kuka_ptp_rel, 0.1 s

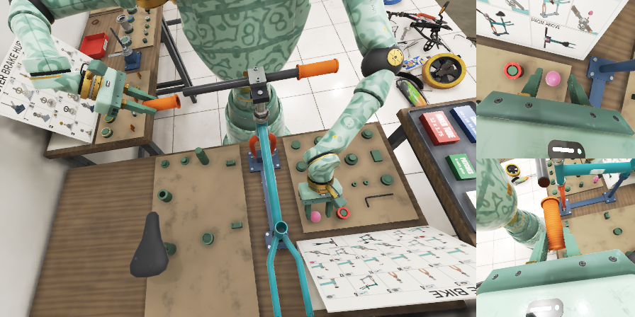R joints 97 93 -92 124 153 -80 -46, 340 -287 354, -1 71 -71, 100 1 0, 29. L joints 63 20 -82 66 52 -65 78, 627 138 70, 50 0 -86, 1 -100 0, 50. Torso joints 321. Base. Camera 746 -36 787, -44 -7 -90, 10 99 -13

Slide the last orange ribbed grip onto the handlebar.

R: PTP_REL {A1 0.60, A2 -0.66, A3 1.20, A4 0.32, A5 0.71, A6 -0.83, A7 1.96}
R: GRIP(0.0)
L: PTP_REL {A1 0.00, A2 0.01, A3 0.00, A4 -0.04, A5 0.01, A6 0.06, A7 -0.05}
